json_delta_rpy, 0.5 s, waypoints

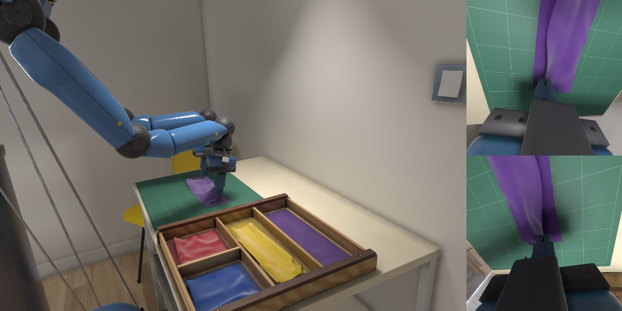R 542 -59 834, -15 1 -99, 99 -6 -16, 2. L 556 138 833, -16 1 -99, -99 6 16, 2. Base. Camera 195 -1021 1286, 37 88 -31, 91 -41 -7

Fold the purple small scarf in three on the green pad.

{"right": {"position": {"x": 7.8, "y": -0.9, "z": -14.7}, "rotation": {"roll": -0.1, "pitch": 1.0, "yaw": 0.0}, "grip": 0.00}, "left": {"position": {"x": 7.6, "y": -0.2, "z": -14.1}, "rotation": {"roll": -0.1, "pitch": 0.9, "yaw": 0.0}, "grip": 0.00}}
